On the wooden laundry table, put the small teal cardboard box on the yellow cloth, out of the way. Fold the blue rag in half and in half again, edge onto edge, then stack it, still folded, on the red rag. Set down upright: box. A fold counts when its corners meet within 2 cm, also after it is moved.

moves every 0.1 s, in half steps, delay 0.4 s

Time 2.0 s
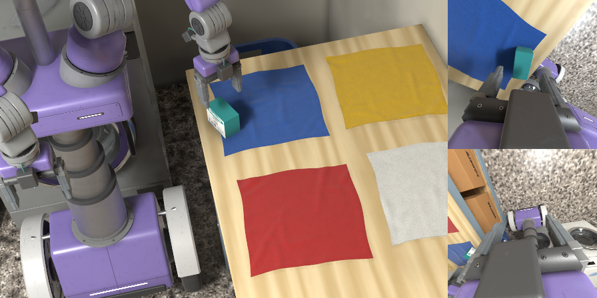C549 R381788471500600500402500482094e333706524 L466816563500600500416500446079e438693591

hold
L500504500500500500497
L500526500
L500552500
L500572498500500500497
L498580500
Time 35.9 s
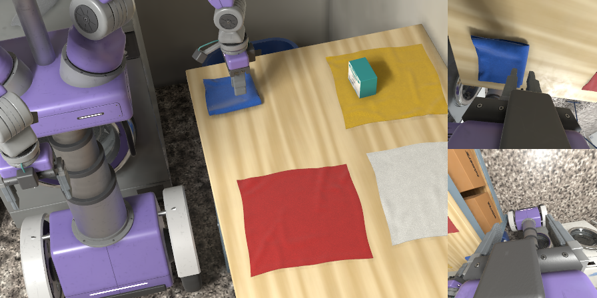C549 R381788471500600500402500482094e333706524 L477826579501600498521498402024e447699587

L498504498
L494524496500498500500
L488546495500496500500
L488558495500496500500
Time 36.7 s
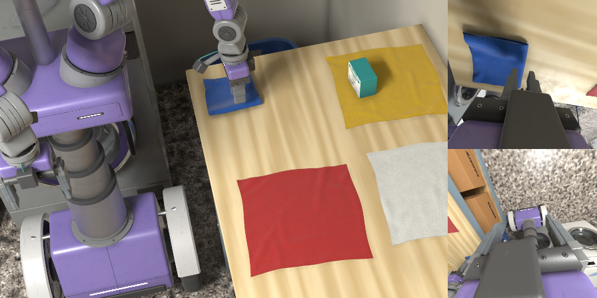C549 R381788471500600500402500482094e333706524 L476833577500600500523500403024e451702582

L500504500
hold
hold
hold
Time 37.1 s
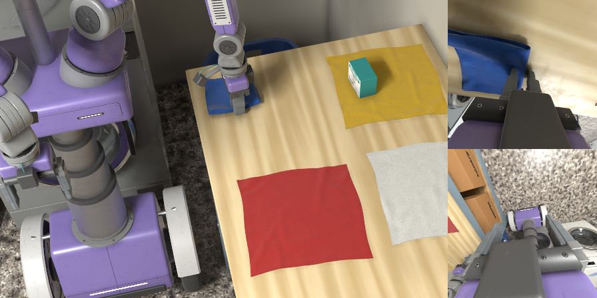C549 R381788471500600500402500482094e333706524 L475841577500600500524500403023e459709579

L500502500500500500493
L498502504
L497502508500500500486
L497502510
L499502508500500500495
L497502508500500500495
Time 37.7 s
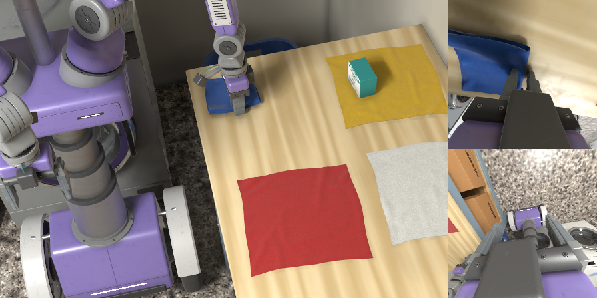C549 R381788471500600500402500482094e333706524 L475841577500600500524500403024e459709579

L497502508
L498502506
hold
L500502502
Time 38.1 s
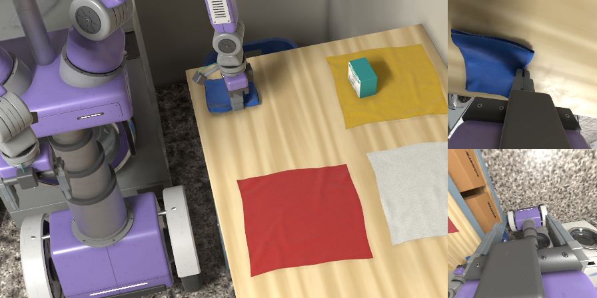C549 R381788471500600500402500482094e333706524 L474841579500600500525500403003e459709580

hold
L500500500
L500498500
L500496500
L503486488506500504500
L508474471512500505500
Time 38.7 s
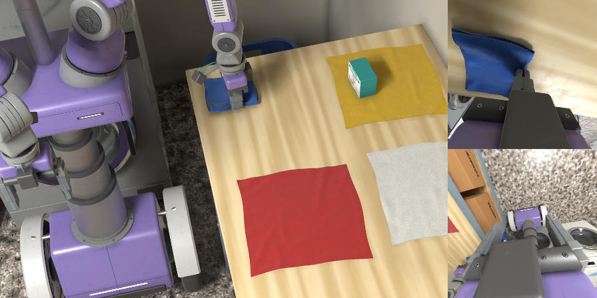C549 R381788471500600500402500482094e333706524 L474841580500600500525500403003e459709581

L515466453518502505500e465486432
L522460438527506506500e465494426
L531458428532510506500e466506420
L538462419534514506500
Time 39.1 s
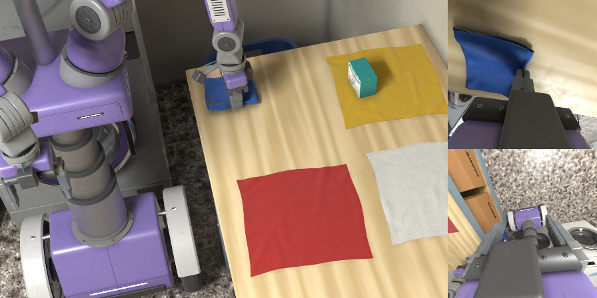C549 R381787472500600500402500482094e333706524 L474839579499600502525502403003e457708579

L542468415532514506500
L544474413528514504500
L544480413520512505500
L546486409510506503500
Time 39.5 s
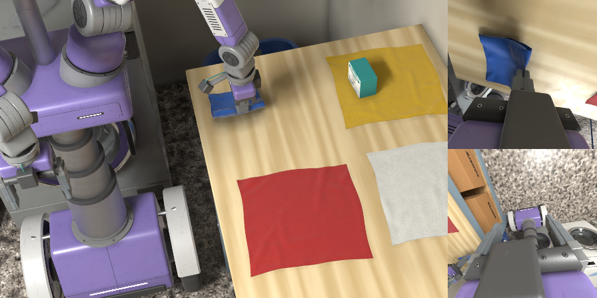C549 R381787471500600500402500482094e333706524 L478832568496598517521518404003e450706563

L547492404
L547496404
L547498404
L549500402500500498500
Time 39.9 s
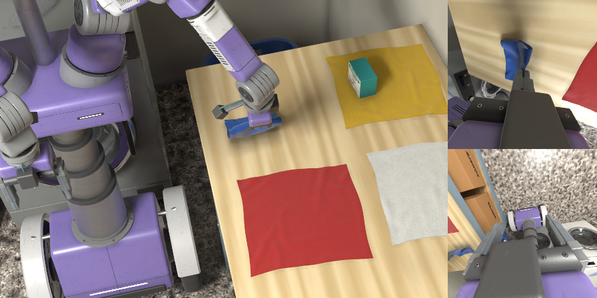C549 R381788471500600500402500482094e333706524 L489825547495591541509541409003e448715547

L545502401496500498500
L539504399488500497500
L531508402477500494500
L522512408469500492500
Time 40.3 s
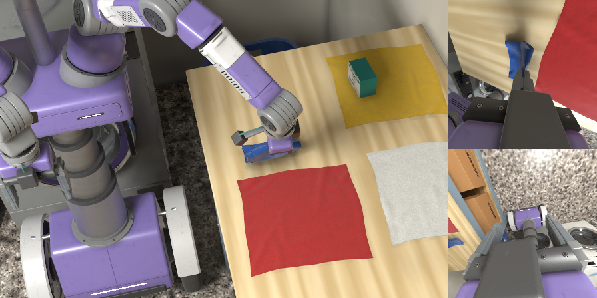C549 R381788471500600500402500482094e332706524 L499823526495591542508542410003e451729538

L514518413465500490500
L512524419467500488500
L511532423471502486500
L509546431475502484500
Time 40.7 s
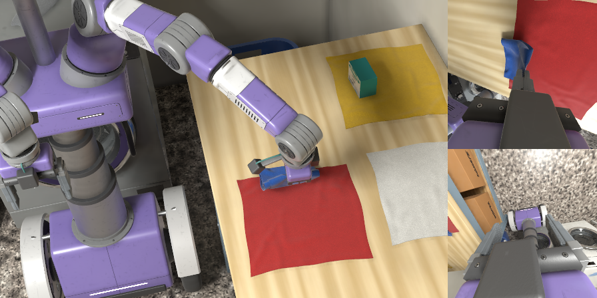C549 R381788471500600500402500482094e332706524 L507825504496594535509535407003e455748532

L508548441481500485500
L505542460487500489500
L504528476491500493500
L503512490
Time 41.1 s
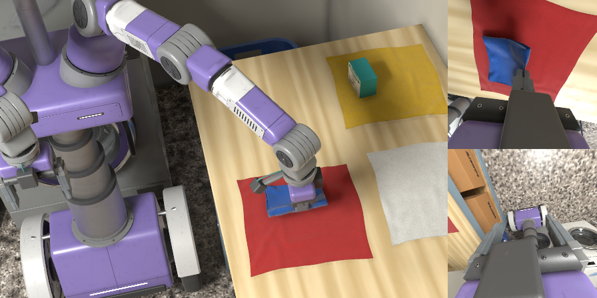C549 R381788471500600500402500482094e333706524 L509830487504599513511512401003e455753531

hold
L500502500
hold
hold
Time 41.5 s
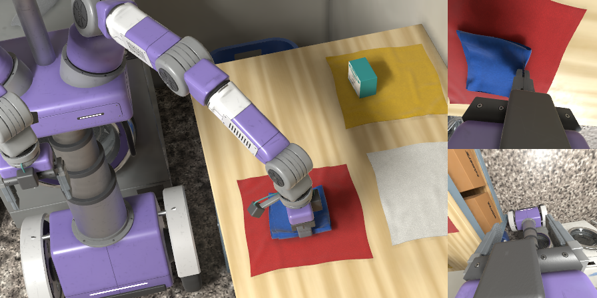C549 R381788471500600500402500482094e333706524 L510839478512599502511501401003e454759528

L500500500500500500521
hold
hold
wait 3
L500498500
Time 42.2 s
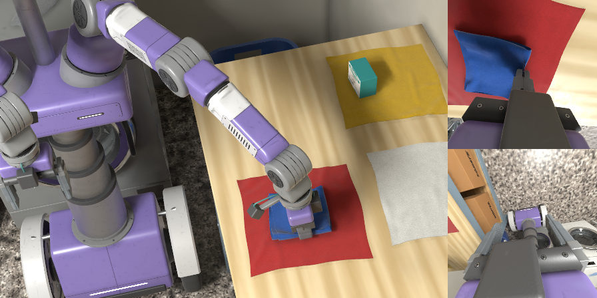C549 R381788471500600500402500482094e333706524 L510839477513599502511500401003e454759528

L500474500
L496446502498500500505
L483424515498500504500
L468414530499500508512
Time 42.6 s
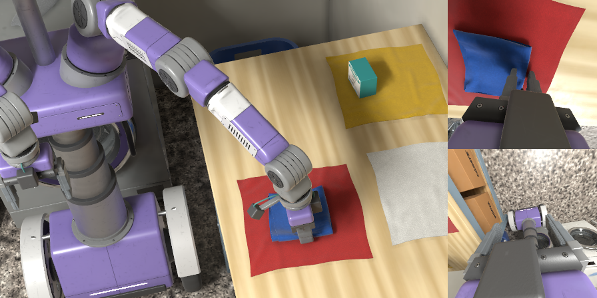C549 R381788471500600500402500482094e333706524 L510839477513599502511500401024e454759528

L459412543499500512500
L455420549499500514504
L463438543499500514500
L472456530501500510500
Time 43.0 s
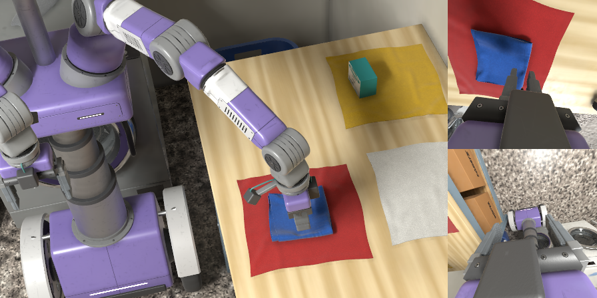C549 R381788471500600500402500482094e333706524 L508827479511599501511499401030e453748530

L485476515500500506500
hold
L500500502
hold
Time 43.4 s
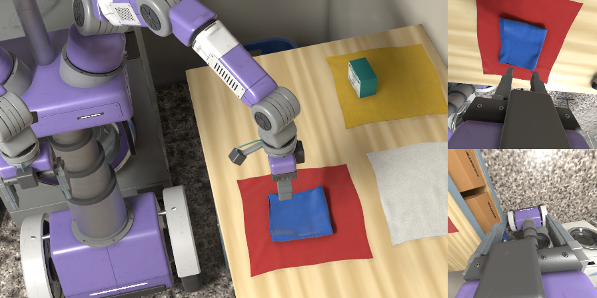C549 R381787471500600500402500482094e333706524 L499811489502600499511499401040e450726538

L500500500
hold
hold
hold
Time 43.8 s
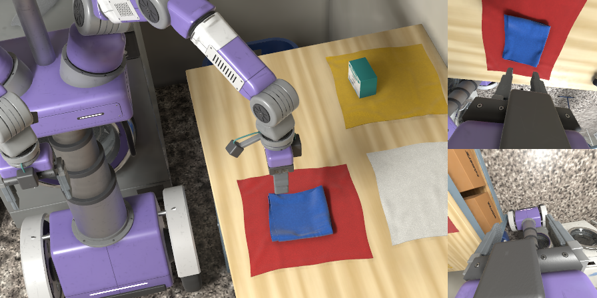C549 R381788471500600500402500482094e333706524 L498809490500600499511499401040e449723540

hold
hold
hold
hold
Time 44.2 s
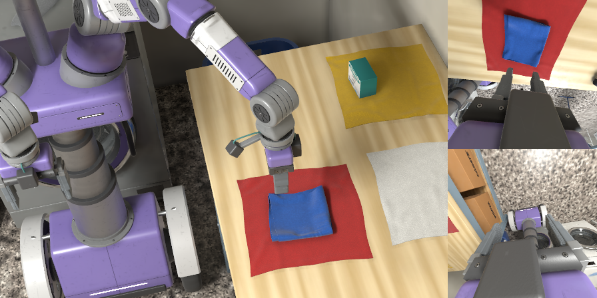C549 R381788471500600500402500482094e333706524 L498809490500600499511499401040e449723540

hold
hold
hold
hold
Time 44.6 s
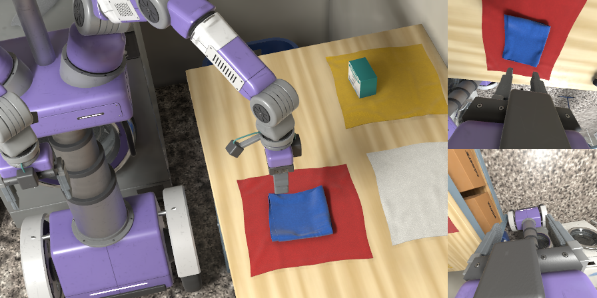C549 R381788471500600500402500482094e333706524 L498809490500600499511499401040e449723540

done
